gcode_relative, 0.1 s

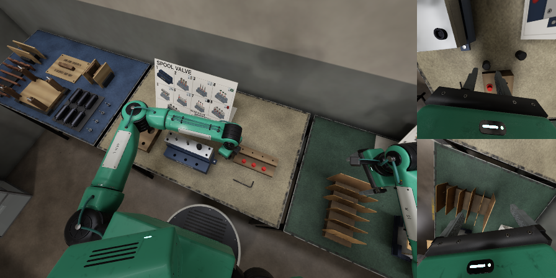R 502 -518 232, 0 0 -100, 92 39 0, 110. L 509 -58 67, 0 0 -100, 93 -36 0, 40. Base. Camera 209 -113 942, 36 18 -92, 31 -95 -7

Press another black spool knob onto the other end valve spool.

T1 G91 G1 X0.0 Y0.0 Z0.0 A0.0 B0.0 C0.0 S110.0
T2 G91 G1 X-0.1 Y1.0 Z-3.4
